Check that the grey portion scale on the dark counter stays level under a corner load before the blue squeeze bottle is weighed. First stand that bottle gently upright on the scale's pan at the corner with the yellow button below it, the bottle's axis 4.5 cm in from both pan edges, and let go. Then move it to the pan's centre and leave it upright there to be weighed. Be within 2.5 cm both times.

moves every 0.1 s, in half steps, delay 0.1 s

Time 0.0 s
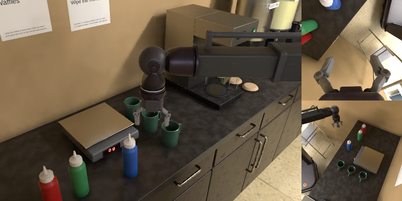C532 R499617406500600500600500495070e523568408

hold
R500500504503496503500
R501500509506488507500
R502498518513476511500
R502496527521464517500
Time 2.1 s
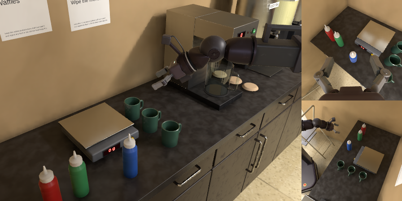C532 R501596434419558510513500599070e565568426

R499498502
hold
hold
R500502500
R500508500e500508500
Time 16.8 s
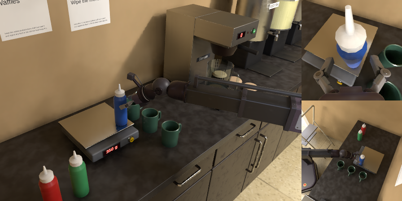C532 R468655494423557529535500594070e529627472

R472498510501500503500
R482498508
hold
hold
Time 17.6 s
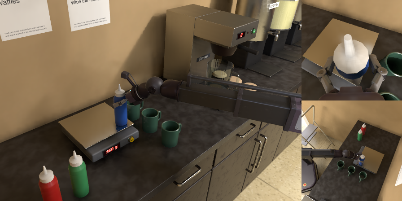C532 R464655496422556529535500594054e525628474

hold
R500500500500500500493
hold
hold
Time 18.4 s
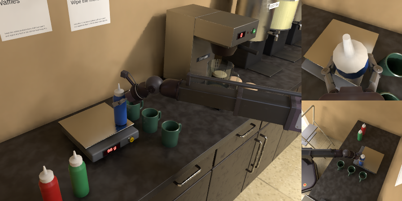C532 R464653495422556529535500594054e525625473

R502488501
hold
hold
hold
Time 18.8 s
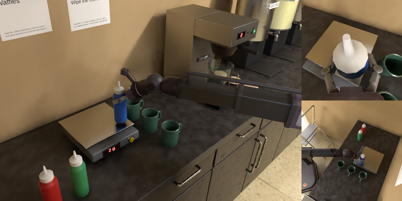C532 R464651496422556529535500594054e525624473

R485498500
R466498499
R440500500498498499500
R422500501
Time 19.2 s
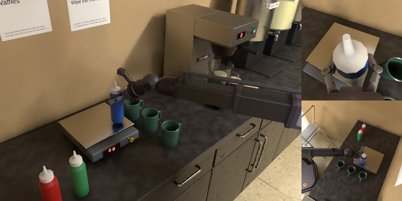C532 R457651495422556528534500594054e518624474

R416498501500496500500
R421498499
R442498499500498500500
R463498500500498500500
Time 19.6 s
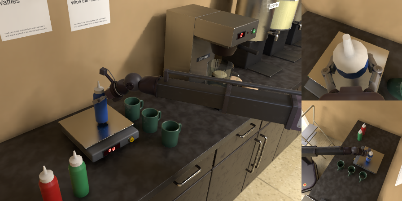C532 R440652495422556527533500595054e502624475

R485498500
R496498500
hold
hold
hold
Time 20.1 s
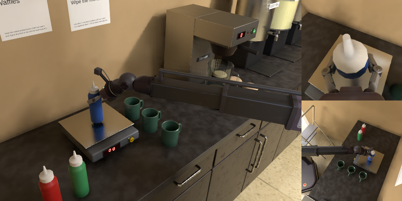C532 R438651496422556526532500595054e500624476

R503500499
R503502499
R502504501
R500506500
R500508500
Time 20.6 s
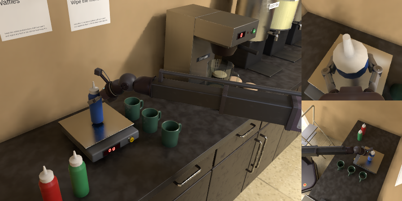C532 R438652496422556526532500595054e500625476

R500508500
R502508501
R502506501
R503506499
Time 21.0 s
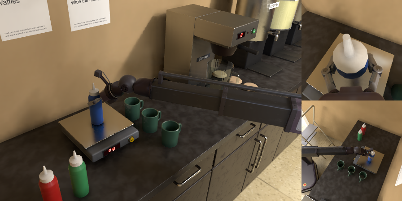C532 R438654496422556526532500595054e500627476

R501506498
R500504500
R500498500
hold
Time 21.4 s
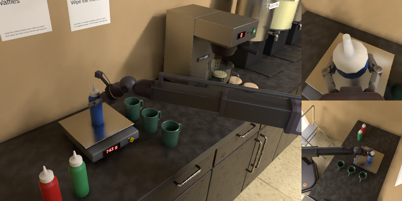C532 R438655495421556526532500595054e500628475

hold
hold
hold
R502500501500500500516
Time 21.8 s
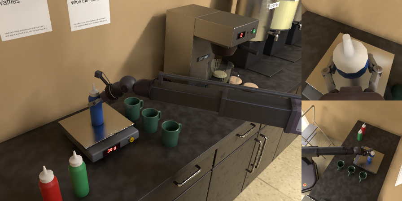C532 R438655495422556526532500595054e500627475

hold
hold
hold
hold
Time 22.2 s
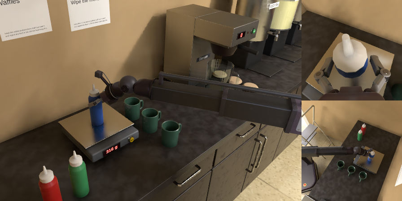C532 R438655495422556526532500595070e500627475

hold
R503500499
R515500495
R532500489
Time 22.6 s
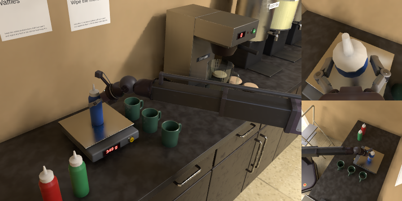C532 R439655495422556526532500595070e501627475

R554500483
R569500478
R577500475
R578500473
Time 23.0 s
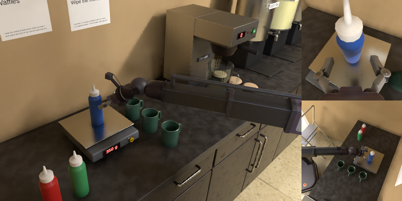C532 R453655490422556526532500595070e515627470

R580500472
R575500474
R559500481
R539502488
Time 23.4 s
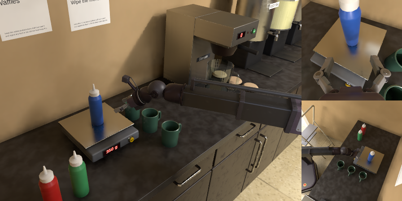C532 R469655485421556526532500595070e531627465

R519502495
hold
hold
hold
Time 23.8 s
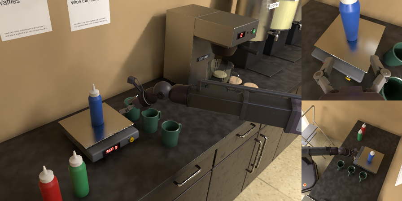C532 R471655484422556526532500595070e533627464

hold
R500500500
hold
hold
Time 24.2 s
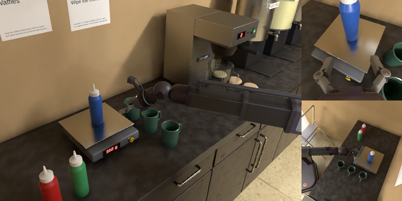C532 R471655484422556526532500595070e533627464

hold
hold
hold
hold
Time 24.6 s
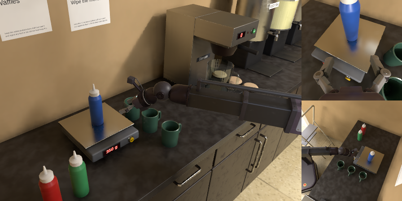C532 R471655484422556526532500595070e533627464

done
